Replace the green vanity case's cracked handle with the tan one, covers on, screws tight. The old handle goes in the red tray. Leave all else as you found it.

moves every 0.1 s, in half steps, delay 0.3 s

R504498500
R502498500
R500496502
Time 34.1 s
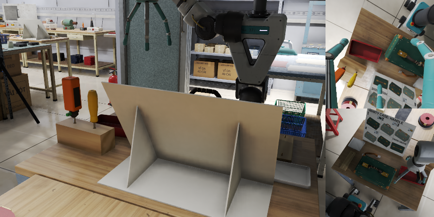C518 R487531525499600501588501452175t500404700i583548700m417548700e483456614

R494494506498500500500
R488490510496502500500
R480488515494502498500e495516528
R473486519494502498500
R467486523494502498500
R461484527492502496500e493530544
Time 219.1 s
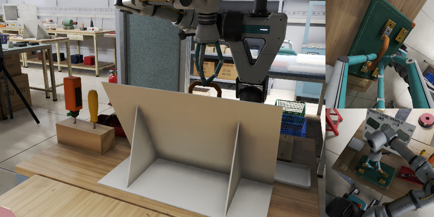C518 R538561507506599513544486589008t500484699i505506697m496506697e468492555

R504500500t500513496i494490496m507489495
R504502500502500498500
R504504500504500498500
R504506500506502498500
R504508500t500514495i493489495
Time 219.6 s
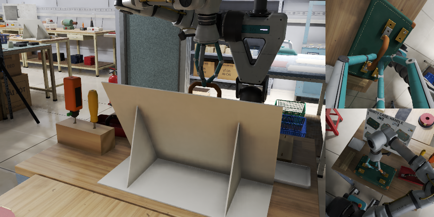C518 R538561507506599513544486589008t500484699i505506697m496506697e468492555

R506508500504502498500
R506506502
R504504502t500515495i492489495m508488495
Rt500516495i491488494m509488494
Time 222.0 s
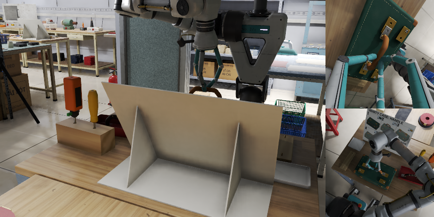C518 R538565508509598516544481588008t500484698i505506697m496506697e467496554

R504502500
R504502500
hold
R504504502
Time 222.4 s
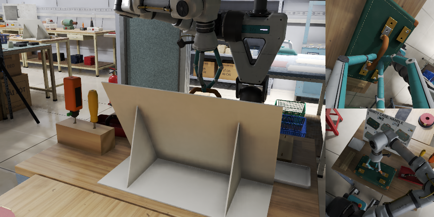C518 R538566508509598517544481588008t500484698i505506697m496506697e467496554

R504498500
hold
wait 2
R502498502
hold
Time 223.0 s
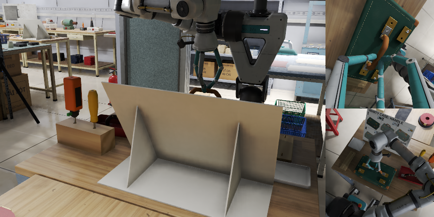C518 R538566508509598517544481588008t500484698i505506697m496506696e467496554

Rt500509497i495493497m505493497
Rt500501500i500499500m501499500
Rt500499500i501500500m499500500
Rt500498500i502501500m498501500
Rt500498500i502501500m498501500
Rt500498500i502501500m498501500
Rt500492500i511505501m489505501
Rt500489501i515507502m484507502
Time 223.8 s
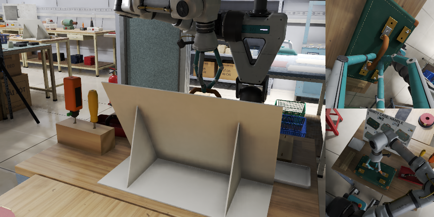C518 R538566508509598516544481588012t500482699i506507697m494507697e467496554

Ri514506502m485506502
Rt500496501i509503502
R504498500t500501500i504501501m496501501
Rt500501500
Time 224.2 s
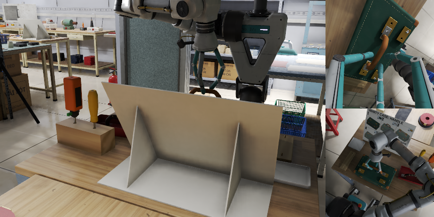C518 R538566508509598516544481588035t500472699i518513698m482513698e467496554

Ri501500500
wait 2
R502494500
R502490500
R502482500
R502476500
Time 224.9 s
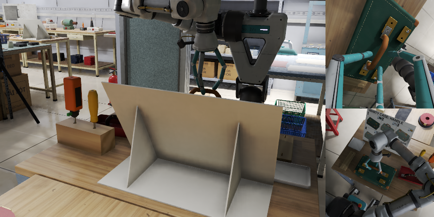C518 R538566508509598516544481588044t500471700i525514699m476514699e467496554

R504470498498496502500
R508468498498490500500
R520476499496476500500
R530484501494464500500
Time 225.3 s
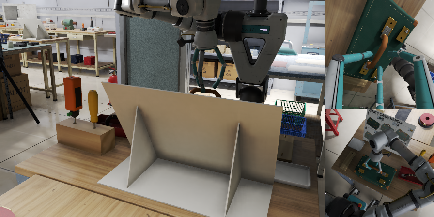C518 R538564508509598516544481588044t500471700i525514699m476514699e467495554

R538492503492454500500
R540496505492450500500
R542496505490448498500
R540496503490448498500
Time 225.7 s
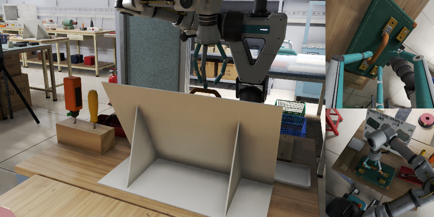C518 R540560507507599515535483592044t500471700i525514699m476514699e469494552

R542496503490446498500e515494474
R542494503492448500500
R542496503492448500500
R542496503490448500500
